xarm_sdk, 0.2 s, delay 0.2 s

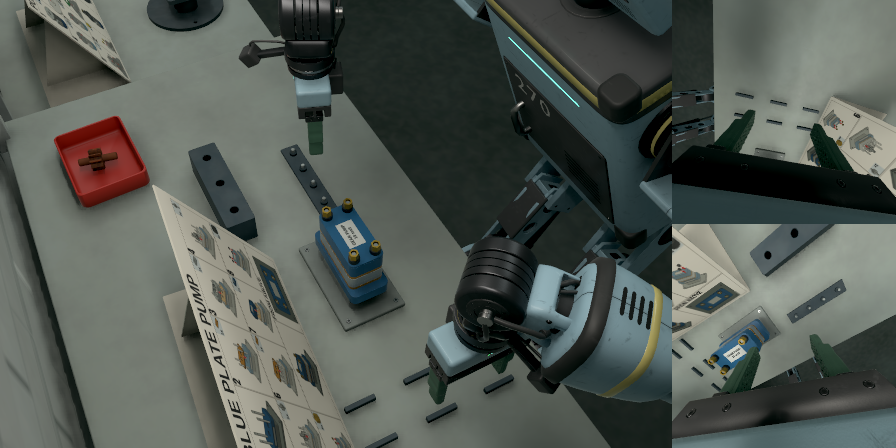R 474 -121 227, 0 1 -100, -34 -94 -1, 70. L 473 324 198, 0 0 -100, 100 1 0, 78. Base. Camera 775 598 992, -26 -55 -79, -90 44 -1
right.set_servo_cartesian([473.6, -121.0, 226.8, -179.7, 0.1, -19.7])
right.set_gripper_position(543)
left.set_servo_cartesian([473.1, 323.9, 197.7, -179.8, -0.1, 90.6])
left.set_gripper_position(602)
base.move(0.0, 0.0, 0.0)

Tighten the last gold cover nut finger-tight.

right.set_servo_cartesian([478.5, -171.2, 232.9, -180.1, 0.2, 6.8])
left.set_servo_cartesian([473.0, 323.9, 197.8, -179.9, -0.2, 90.6])
